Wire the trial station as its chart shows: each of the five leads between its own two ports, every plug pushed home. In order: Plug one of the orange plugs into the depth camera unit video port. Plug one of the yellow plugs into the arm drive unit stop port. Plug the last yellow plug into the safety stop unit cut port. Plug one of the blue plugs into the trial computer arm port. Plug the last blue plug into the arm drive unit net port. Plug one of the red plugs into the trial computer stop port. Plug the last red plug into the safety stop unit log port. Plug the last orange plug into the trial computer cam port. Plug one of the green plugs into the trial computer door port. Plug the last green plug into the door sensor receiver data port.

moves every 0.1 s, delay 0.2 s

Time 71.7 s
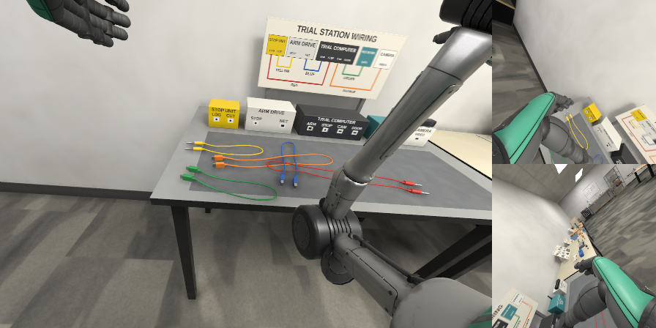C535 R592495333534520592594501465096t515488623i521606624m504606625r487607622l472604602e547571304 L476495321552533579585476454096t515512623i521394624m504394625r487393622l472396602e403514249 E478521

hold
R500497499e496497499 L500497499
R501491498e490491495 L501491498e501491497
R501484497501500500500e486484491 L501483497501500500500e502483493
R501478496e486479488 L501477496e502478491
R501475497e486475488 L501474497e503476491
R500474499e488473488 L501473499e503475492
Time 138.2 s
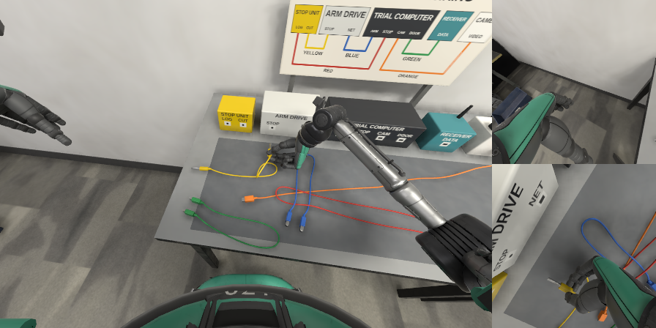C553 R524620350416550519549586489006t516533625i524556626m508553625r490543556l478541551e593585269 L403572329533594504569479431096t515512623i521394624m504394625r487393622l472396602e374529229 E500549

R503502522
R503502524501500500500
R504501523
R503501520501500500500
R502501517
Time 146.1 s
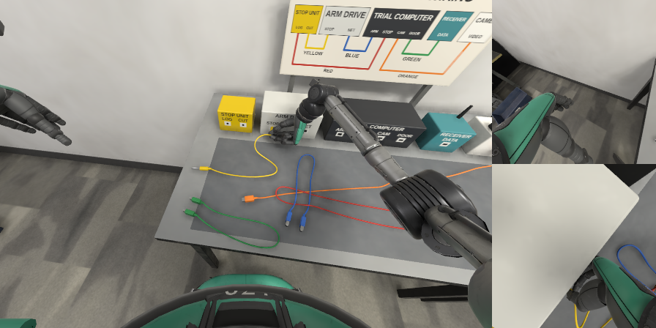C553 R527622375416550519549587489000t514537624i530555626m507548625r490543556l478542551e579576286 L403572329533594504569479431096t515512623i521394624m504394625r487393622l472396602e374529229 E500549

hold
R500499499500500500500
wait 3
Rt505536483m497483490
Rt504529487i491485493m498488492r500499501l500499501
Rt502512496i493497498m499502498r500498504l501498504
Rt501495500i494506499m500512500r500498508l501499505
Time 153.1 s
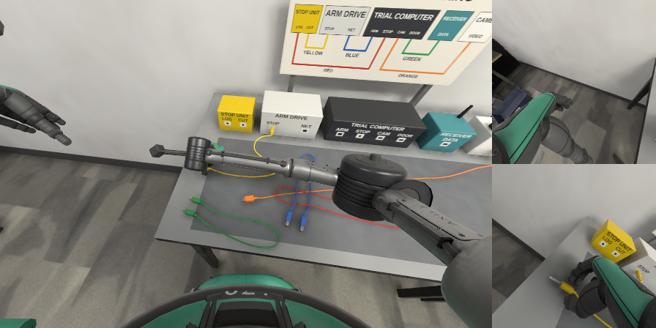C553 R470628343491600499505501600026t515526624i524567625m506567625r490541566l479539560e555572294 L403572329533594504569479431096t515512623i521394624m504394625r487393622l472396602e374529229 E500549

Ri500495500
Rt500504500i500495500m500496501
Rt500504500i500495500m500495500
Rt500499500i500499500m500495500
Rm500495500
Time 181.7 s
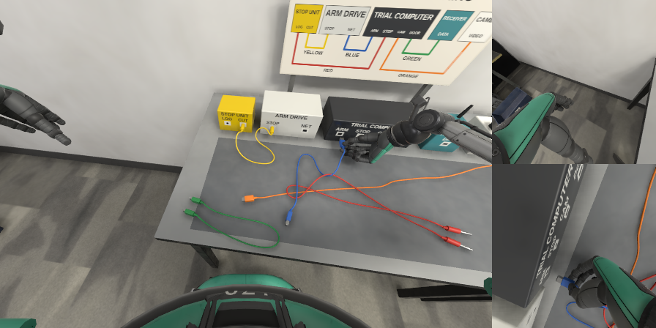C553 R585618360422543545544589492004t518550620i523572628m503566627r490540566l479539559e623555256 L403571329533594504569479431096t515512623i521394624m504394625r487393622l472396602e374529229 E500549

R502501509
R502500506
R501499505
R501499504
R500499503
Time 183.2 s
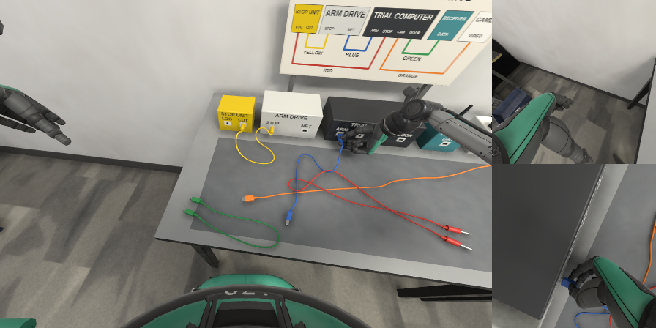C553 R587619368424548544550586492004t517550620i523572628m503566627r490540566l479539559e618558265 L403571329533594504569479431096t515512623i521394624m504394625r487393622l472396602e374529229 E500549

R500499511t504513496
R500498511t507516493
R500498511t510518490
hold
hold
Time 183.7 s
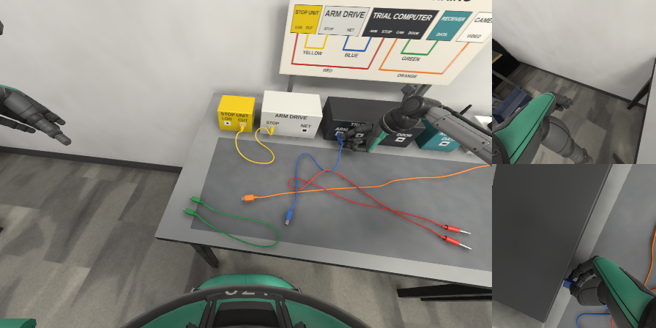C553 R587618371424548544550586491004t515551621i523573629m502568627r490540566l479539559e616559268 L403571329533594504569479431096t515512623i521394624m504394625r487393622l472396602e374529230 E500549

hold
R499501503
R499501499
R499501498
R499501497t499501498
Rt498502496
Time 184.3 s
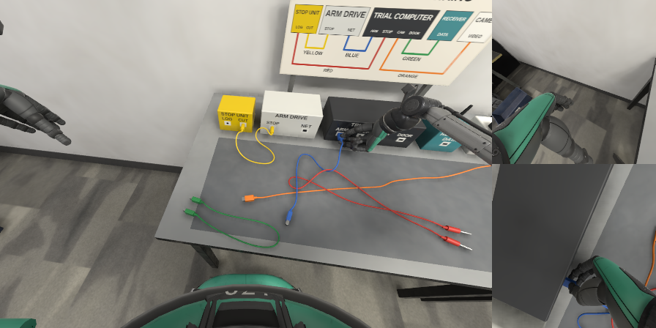C553 R587618370424548544550586492004t518552620i524573629m502568627r490540566l479539559e617559267 L403571329533594504569479431096t515512623i521394624m504394625r487393622l472396602e374529229 E500549

R499501499t497503495
Rt497508493
Rt497513493
Rt495499500i501508500m500508500
Rt495493504i500510500
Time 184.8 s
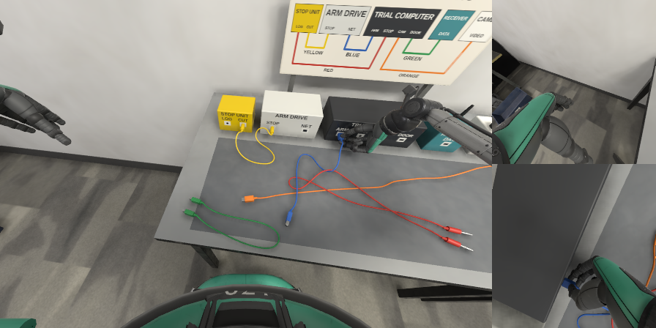C553 R587619369424548544550586492005t517548619i524571628m503564626r490540566l479539559e617559265 L403571329533594504569479431096t515512623i521394624m504394625r487393622l472396602e374529229 E500549

Rt495486506i499510499m501507498
Rt500485506i499507499m500509499
Rt503499501i499503499m500510500
Rt504509498i499501499m500509500
Rt503512497i498501499
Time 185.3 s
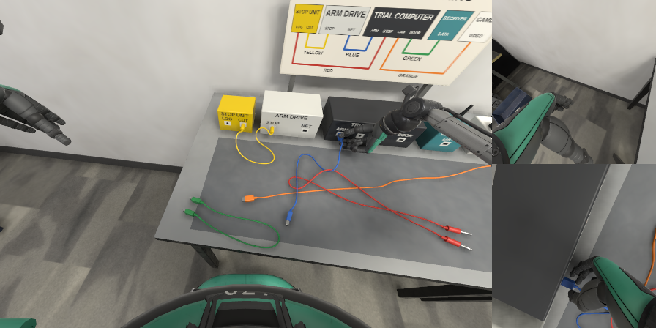C553 R587619369424548544550586492026t512537624i523582628m503574625r490540566l479539559e618559265 L403571329533594504569479431096t515512623i521394624m504394625r487393622l472396602e374529229 E500549

Rt502508498i498500499
Ri499500499
Rt501503499
Rt502504498
Rt503506497
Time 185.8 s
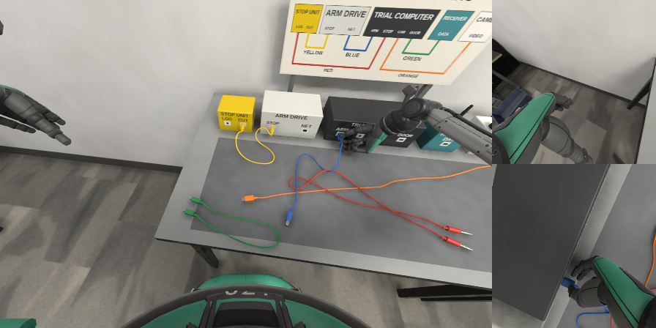C553 R587619369424548544550586492021t516547622i521583626m503583625r490540566l479539559e618559265 L403571329533594504569479431096t515512623i521394624m504394625r487393622l472396602e374529229 E500549

Rt503506496
R501499499t502505496
R503496496t501505496
R505491492t499504497
R507484486t498500501
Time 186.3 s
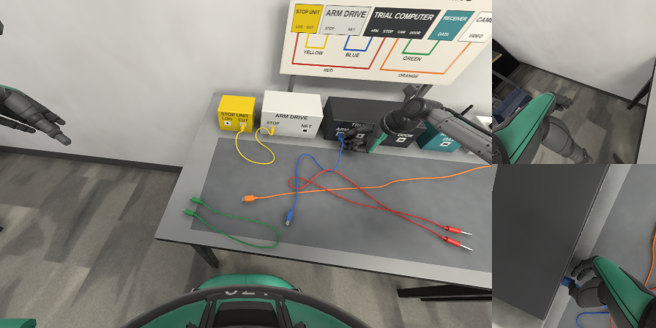C553 R587618369424548544550586492016t519552618i521583626m503583625r490540566l479539559e618559265 L403572329533594504569479431096t515512623i521394624m504394625r487393622l472396602e374529229 E500549

R507479480500498499500t498496504
R503478475500490495500t499495504
R498481473500482492500
R492488478500476489500t500498501e505487495
R487495485501473487500
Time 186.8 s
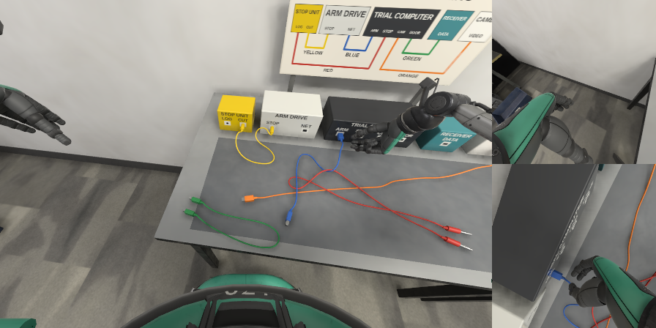C553 R589609359423552537555584497018t517551620i521583626m503583625r490540566l479539559e623553258 L403571329533594504569479431096t515512623i521394624m504394625r487393622l472396602e374529229 E500549

R484498488503472486500
R483500488504471487500
R484499488505471487500
R483500487507471488500
R483500486508472489500
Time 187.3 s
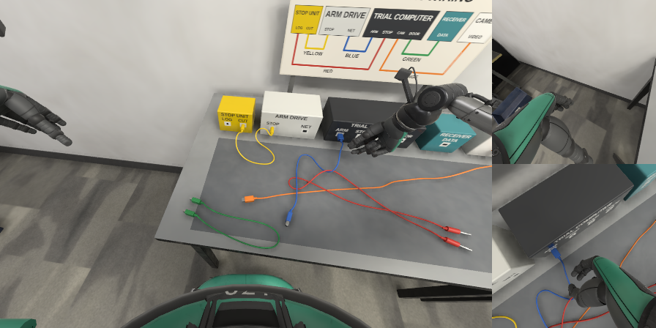C553 R582608349428570502566567533019t517549621i521583626m503583625r490540566l479539559e625550257 L403572329533594504569479431096t515512623i521394624m504394625r487393622l472396602e374529229 E500549

R482499485509472490500
R482498485511472491500
R482499484512472492500
R481499483512471493500
R481499483512471494500
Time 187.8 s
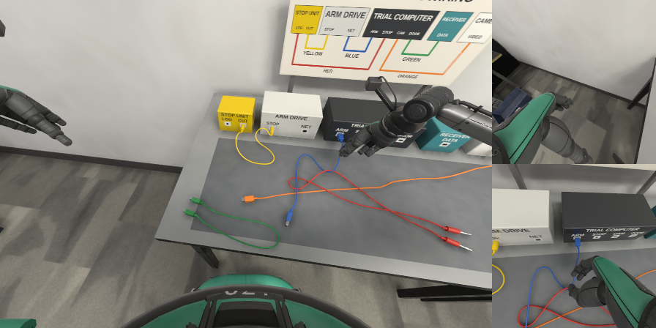C553 R574608340449584482549545575019t517549621i521583626m503583625r490540566l479539559e626548255 L403572329533594504569479431096t515512623i521394624m504394625r487393622l472396602e374529229 E500549

R482500483513472496500
R482500482514472498500
R482499482514472500500
R483499482514472501500
R483500482514472503500
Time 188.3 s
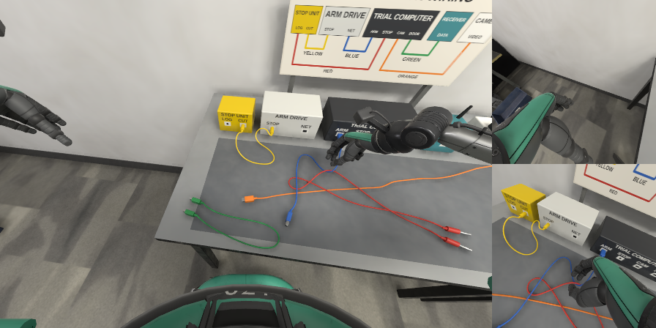C553 R564608331467593482504520598019t517549621i521583626m503583625r490540566l479539559e629544248 L403572329533594504569479431096t515512623i521394624m504394625r487393622l472396602e374529229 E500549

R483500482513471504500
R483500482512471506500
R483501482512471507500
R484503483511472508500
R483506482510473510500
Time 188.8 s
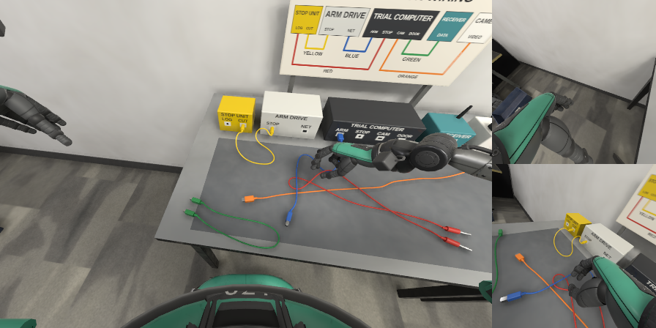C553 R555608321469594489453494588019t517549621i521583626m503583625r490540566l479539559e630539242 L403572329533594504569479431096t515512623i521394624m504394625r487393622l472396602e374529229 E500549

R480514480510473511500
R477523478509473511500
R478527479507476511500
R482525482505480509500e492527511
R488518487503487506500e494518509
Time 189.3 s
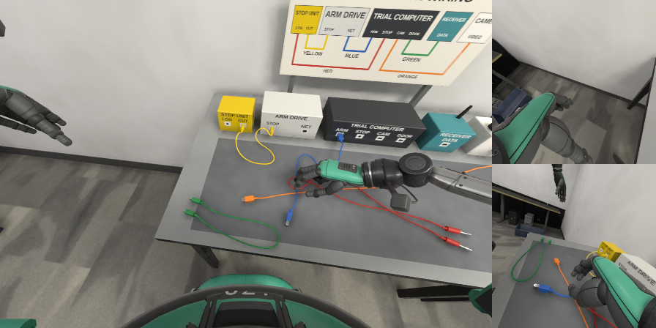C553 R544616311458590488420469552019t517549621i521583626m503583625r490540566l479539559e629545243 L403572329533594504569479431096t515512623i521394624m504394625r487393622l472396602e374529229 E500549

R492511492502492503500
hold
R499501499
R501500500500500500500
hold
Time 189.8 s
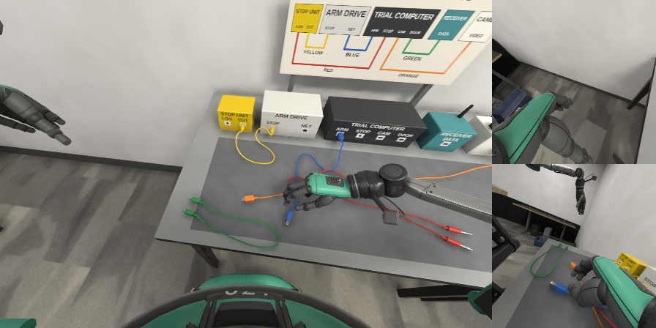C553 R539622305453587484415461536019t517549621i521583626m503583625r490540566l479539559e626553247 L403571329533594504569479431096t515512623i521394624m504394625r487393622l472396602e374529229 E500549

hold
hold
R499505497
R498511495500499500500
R497513494500498500500
R498513494
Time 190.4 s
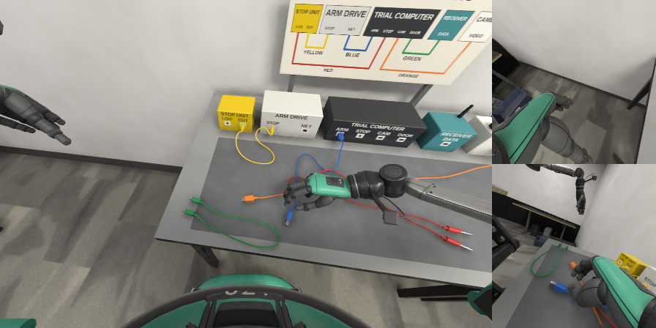C553 R539623305453587484415461536019t517549621i521583626m503583625r490540566l479539559e626554247 L403571329533594504569479431096t515512623i521394624m504394625r487393622l472396602e374529229 E500549

R499511496
R499508498
R500504500
R500502500
Rt499498501
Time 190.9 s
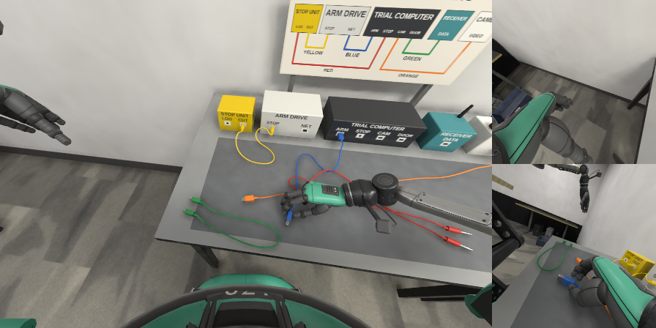C553 R538630302454587483415461534019t517549621i521583626m503583625r490540566l479539559e625557247 L403571329533594504569479431096t515512623i521394624m504394625r487393622l472396602e374529229 E500549

hold
Rt499498500
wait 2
Rt499499499
Rt499500499
R500499500t499501499
R500498500t499500501
Rt500499502
hold
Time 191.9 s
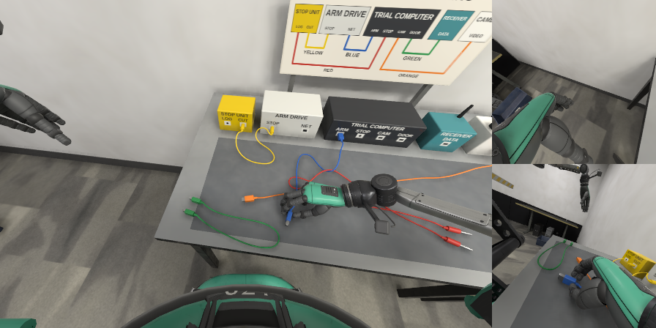C553 R538630302454587483415461534018t517550619i521583626m503583625r490540566l479539559e625557247 L403571329533594504569479431096t515512623i521394624m504394625r487393622l472396602e374529229 E500549

R500499500
Rt501499501
Rt502503499i500494500m501493500
Ri501491501m500492502
Rt501504498i502492501m499492501
Rt500502499i501492501m499491501
Ri501492500m500489499
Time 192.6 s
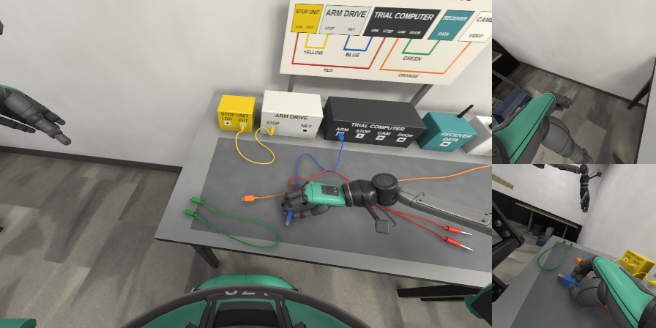C553 R538630302454587483415461534012t518551620i521578626m504578626r490540566l479539559e625557247 L403571329533594504569479431096t515512623i521394624m504394625r487393622l472396602e374529229 E500549

Rt499503498i500491500m501489499
Rt499505497i500490499m501488497
R501501500t500508496m501488497
Rt500510495m501487496
Rt500513493
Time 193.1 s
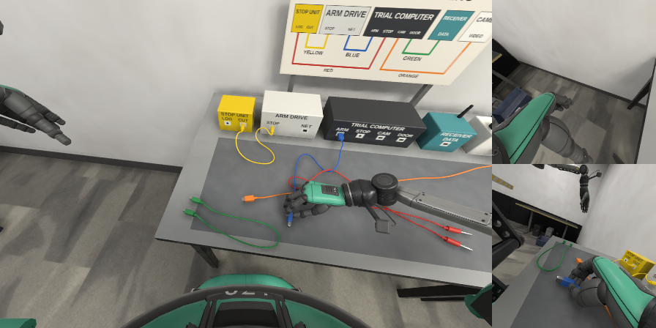C553 R538629303453587484415461534005t518550620i523571628m503568627r490540566l479539559e625557247 L403572329533594504569479431096t515512623i521394624m504394625r487393622l472396602e374529229 E500549

hold
hold
R501493499
R501484500499502499500
R501475504498508496500t499503499
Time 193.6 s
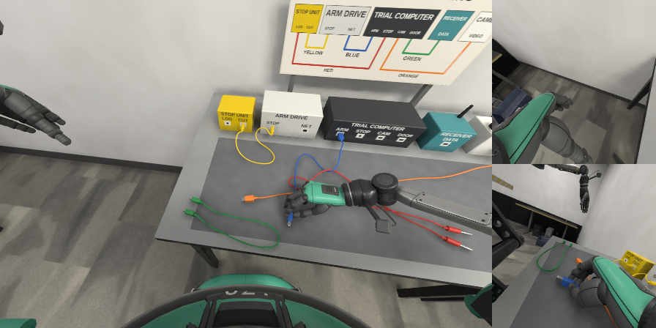C553 R538629303453587484415461534004t518550620i524571628m504567627r490540566l479539559e625557247 L403572329533594504569479431096t515512623i521394624m504394625r487393622l472396602e374529229 E500549

R502473508497515492500t499506498
R502477510495519491500t498509497
R502484510494520491500t497515494
R502487510494521491500t497520491
R502488511493521492500t496523487
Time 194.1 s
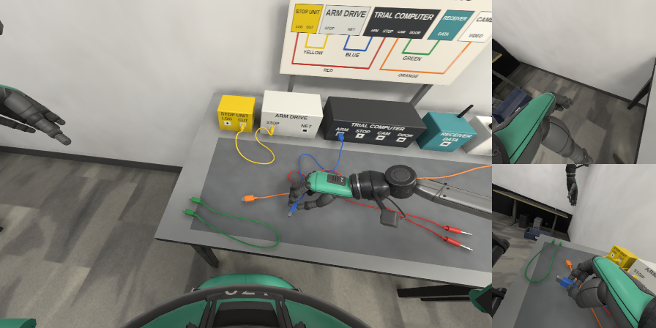C553 R539618306459590488420471552005t519547622i523570627m504564626r490540566l479539559e629547244 L403571329533594504569479431096t515512623i521394624m504394625r487393622l472396602e374529229 E500549

R502488511493521492500
R502488513491523492500
R504486515490526492500
R504487517488528493500
R505489517488528494500
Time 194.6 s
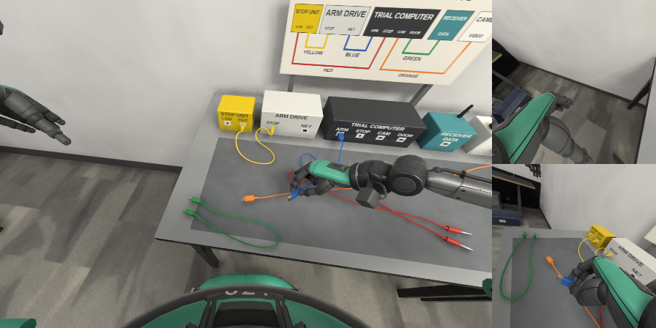C553 R540612311469594488443491582003t517552620i524573628m504568628r490540566l479539559e629542244 L403571329533594504569479431096t515512623i521394624m504394625r487393622l472396602e374529229 E500549

R505492517487528495500e493511519
R505496517486528496500e491512523
R505499518486527498500
R505501517485527500500
R505500517485527501500
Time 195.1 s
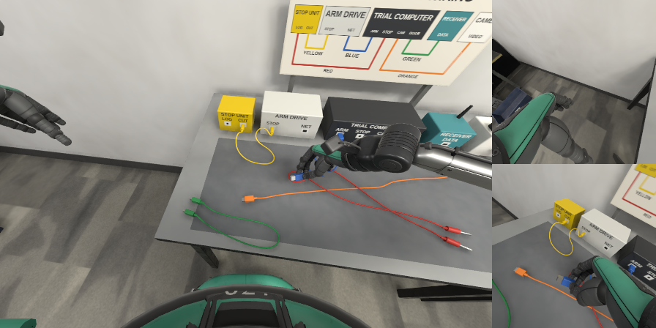C553 R543607320471594481490517598003t516553620i524573628m504569628r490540566l479539559e627548252 L403572329533594504569479431096t515512623i521394624m504394625r487393622l472396602e374529229 E500549

R506500517486527502500
R506500517487527504500
R506501516487527505500
R506501516487527506500
R507501516488527508500
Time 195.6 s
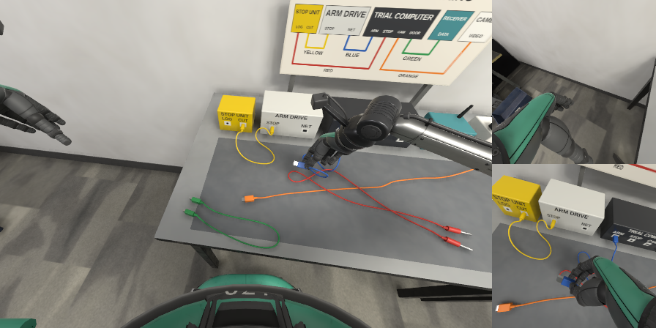C553 R545607329456586475536543583003t516553620i524573628m504569628r490540566l479539559e621554262 L403572329533594504569479431096t515512623i521394624m504394625r487393622l472396602e374529229 E500549

R507501516490527509500
R506501515491526510500
R506501514492526511500
R507501514493527512500e501500498
R507503515494527512500e502500496
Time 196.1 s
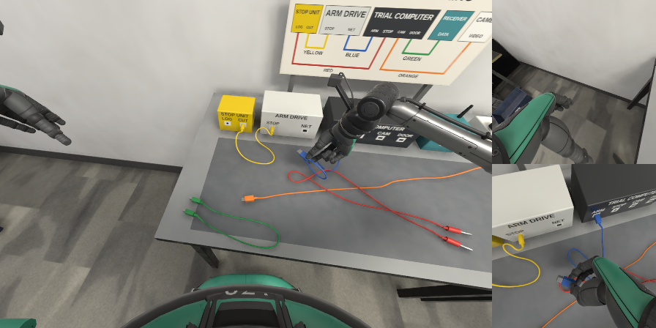C553 R548607338432572486561565545003t516553620i524573628m504569628r490540566l479539559e618557266 L403572329533594504569479431096t515512623i521394624m504394625r487393622l472396602e374529229 E500549

R506504516496527513500
R506509517497527514500
R507515520498527514500
R507517521500524513500
R506518519501521511500
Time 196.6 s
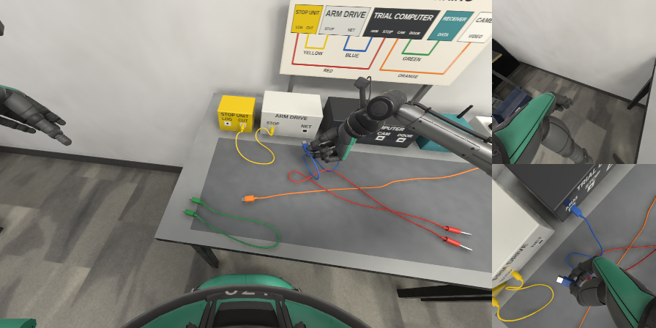C553 R550609348418554518556583507003t516553620i524573628m504569628r490540566l479539559e619559264 L403572329533594504569479431096t515512623i521394624m504394625r487393622l472396602e374529229 E500549

R504514514501516508500
R502508508501510505500
R502504504
R501501501
R500500500500500500500
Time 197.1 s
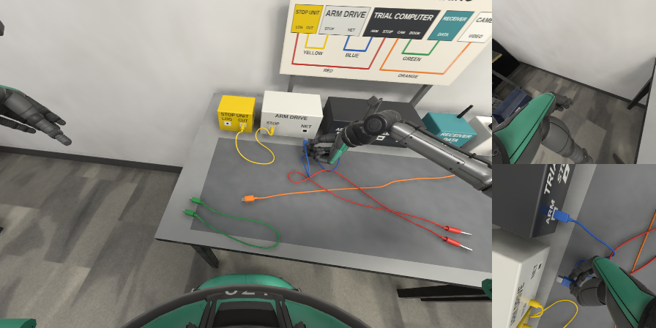C553 R553616358420538546539592491003t516553620i524573628m504569628r490540566l479539559e617563262 L403572329533594504569479431096t515512623i521394624m504394625r487393622l472396602e374529229 E500549

hold
hold
hold
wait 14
R501501509498499497500
R503502519496497494500
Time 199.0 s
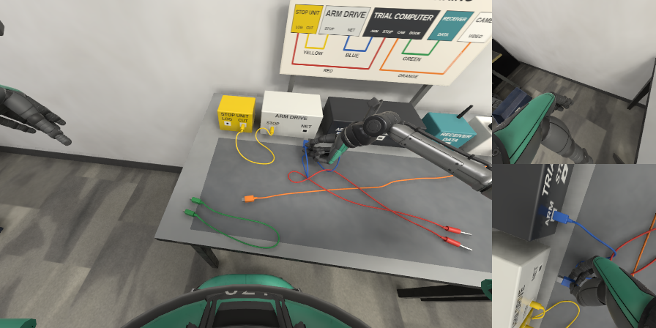C553 R553617358420538547538592490003t516553620i524573628m504569628r490540566l479539559e617564262 L403572329533594504569479431096t515512623i521394624m504394625r487393622l472396602e374529229 E500549

R503501523495497493500
R502501522495497493500
R502501516
R501500510
R502499506
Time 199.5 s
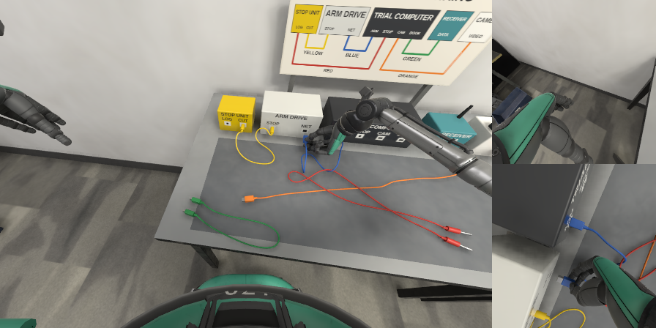C553 R555618367422548540547587486003t516553620i524573628m504569628r490540566l479539559e610565271 L403572329533594504569479431096t515512623i521394624m504394625r487393622l472396602e374529229 E500549

R501499505
R501500504
R500500503
hold
hold
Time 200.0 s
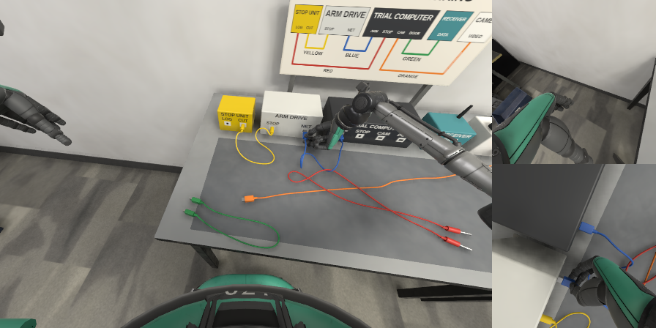C553 R555618371423549540548587486003t516553619i524574628m504569628r490540566l479539559e608565275 L403572329533594504569479431096t515512623i521394624m504394625r487393622l472396602e374529229 E500549

hold
R500499503
R501498505
R501498507
R500498508
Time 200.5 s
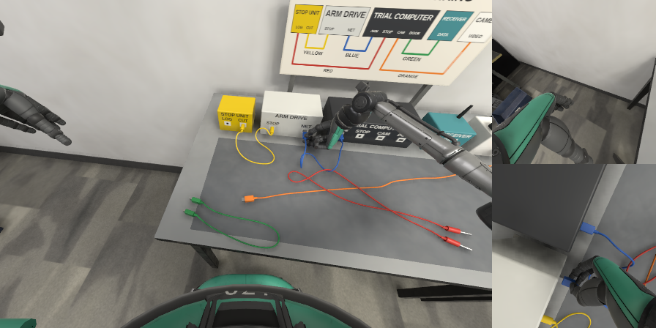C553 R555618371423550540548586486003t516553619i523574628m504569628r490540566l479539559e607565275 L403572329533594504569479431096t515512623i521394624m504394625r487393622l472396602e374529229 E500549

R500498509
R501497510
R501497511t506515491
R501498512t509514492
Rt512513493
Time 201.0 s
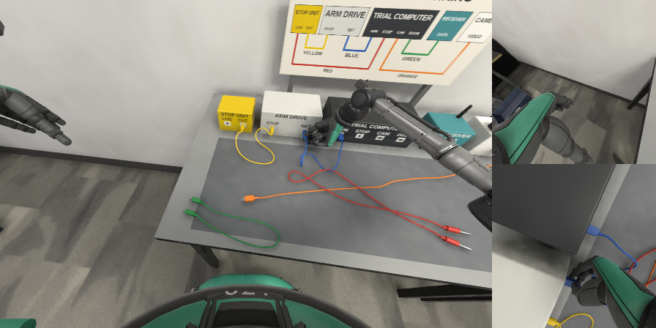C553 R556618374423550539548586485003t513555618i523575628m503570628r490540566l479539559e605565278 L403572329533594504569479431096t515512623i521394624m504394625r487393622l472396602e374529229 E500549

Rt511514492
Rt511514492
hold
R501498507
R501499503
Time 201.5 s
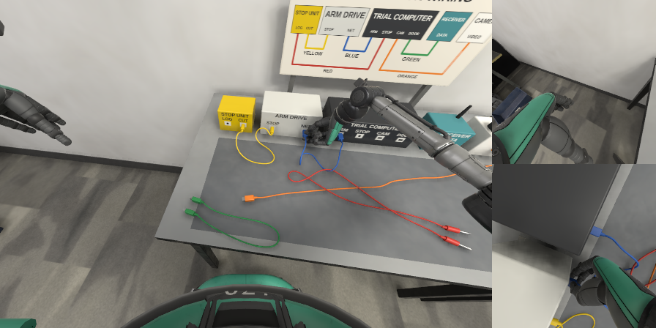C553 R556618376423550539548586485003t517555619i524575628m503570628r490540566l479539559e604565279 L403572329533594504569479431096t515512623i521394624m504394625r487393622l472396602e374529230 E500549

R500500499
R500500498
R500500498e504496498
hold
hold
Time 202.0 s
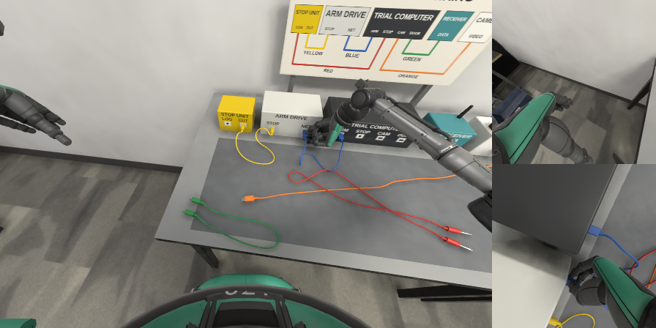C553 R556618374423549540548587486003t520554619i525575628m504569628r490540566l479539559e605566277 L403572329533594504569479431096t515512623i521394624m504394625r487393622l472396602e374529229 E500549

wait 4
R501500499
hold
R501501499
hold
hold
Rt493491503i501509500m500511500
Rt489487503i501513499m500510500
Rt486483504i501514500m500510500
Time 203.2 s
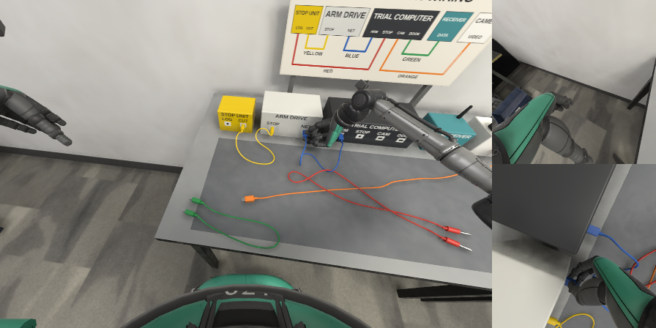C553 R556618374423549540548587487003t521554619i525575628m504568628r490540566l479539559e606565277 L403572329533594504569479431096t515512623i521394624m504394625r487393622l472396602e374529229 E500549

Rt493492502i500505500m500510500
Rt503503499i497497499m500505498
Rt508509498i497500499
Rt507508498i497500499
R500499500t504505499i498499499m500500499
